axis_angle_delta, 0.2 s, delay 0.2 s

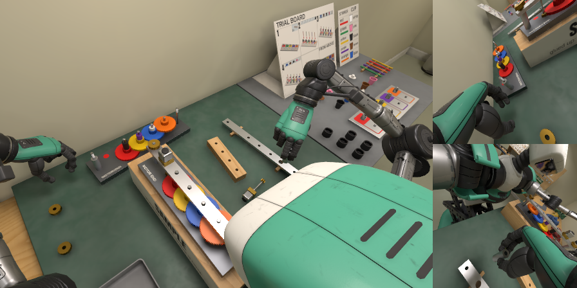R 378 -259 127, -1 0 -100, -41 91 0, 9, tips 15 35 124, 24 61 125, 6 58 125, -10 43 56, -22 41 51. L 708 249 69, 0 0 -100, -25 97 0, 33, tips 15 -22 125, 24 -70 125, 7 -71 126, -10 -40 66, -21 -39 59. Base. Camera 202 189 621, 48 -46 -75, -62 -78 8

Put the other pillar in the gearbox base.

right position: 6.1 2.3 1.0; rotation: 0.00 -0.03 -1.00 14.9; gripper: 0.0; thumb: 0.1 1.1 -0.3; index: -0.1 -0.6 -0.2; middle: 0.0 -0.5 -0.2; ring: 0.0 0.0 0.0; little: 0.1 -0.1 0.1
left position: 0.0 0.0 0.0; rotation: -0.80 0.42 -0.42 0.1; gripper: 3.3; thumb: 0.0 0.0 0.0; index: 0.0 0.0 0.0; middle: 0.0 0.0 0.0; little: 0.0 0.0 0.0
base: 0.0 0.0 0.0
